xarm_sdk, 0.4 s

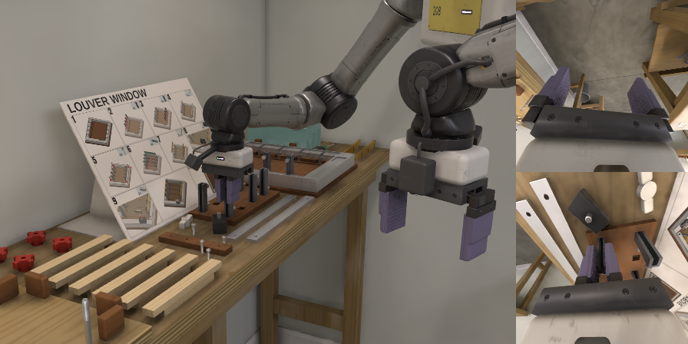R 470 -169 58, 0 0 -100, 83 -55 0, 14. L 267 403 198, 0 0 -100, -58 82 0, 94. Base. Camera 527 1003 453, -10 -95 -28, -99 10 0
right.set_servo_cartesian([470.2, -168.5, 58.5, 180.0, 0.0, 56.4])
right.set_gripper_position(123)
left.set_servo_cartesian([267.4, 403.1, 198.4, -180.0, 0.0, -144.8])
left.set_gripper_position(850)
base.move(0.0, 0.0, 0.0)

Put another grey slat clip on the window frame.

right.set_servo_cartesian([469.8, -169.4, 117.3, 179.9, -0.1, 56.9])
right.set_gripper_position(79)
left.set_servo_cartesian([267.5, 403.0, 198.4, -180.0, 0.0, -144.8])
base.move(0.1, 0.2, 0.0)
